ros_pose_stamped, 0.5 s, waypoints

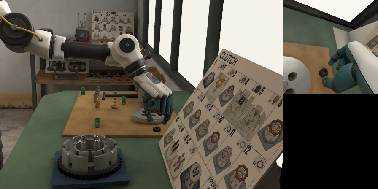R 532 -581 844, 0 -1 -100, 56 -83 1, 17, tips 15 24 124, 15 69 125, 6 44 74, -10 40 66, -21 39 60. Base. Camera 57 -1351 1175, 46 84 -28, 88 -47 4
pose: {position: {x: 0.5324, y: -0.5812, z: 0.8442}, orientation: {x: 0.956, y: 0.294, z: -0.001, w: 0.004}}
gripper: {position: 0.0175}
thumb: {thumb_x: 0.0147, thumb_y: 0.0240, thumb_z: 0.1243}
index: {index_x: 0.0154, index_y: 0.0694, index_z: 0.1254}
middle: {middle_x: 0.0061, middle_y: 0.0436, middle_z: 0.0745}
ring: {ring_x: -0.0099, ring_y: 0.0403, ring_z: 0.0664}
little: {little_x: -0.0215, little_y: 0.0392, little_z: 0.0600}
base: {forward: 0.0000, left: 0.0000, turn_left: 0.000}

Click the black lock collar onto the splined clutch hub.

pose: {position: {x: 0.5300, y: -0.5814, z: 0.8312}, orientation: {x: 0.956, y: 0.294, z: 0.001, w: 0.010}}
gripper: {position: 0.0179}
thumb: {thumb_x: 0.0148, thumb_y: 0.0237, thumb_z: 0.1243}
index: {index_x: 0.0152, index_y: 0.0697, index_z: 0.1255}
middle: {middle_x: 0.0060, middle_y: 0.0437, middle_z: 0.0741}
ring: {ring_x: -0.0099, ring_y: 0.0403, ring_z: 0.0665}
little: {little_x: -0.0213, little_y: 0.0392, little_z: 0.0601}
base: {forward: 0.0001, left: 0.0002, turn_left: 0.000}
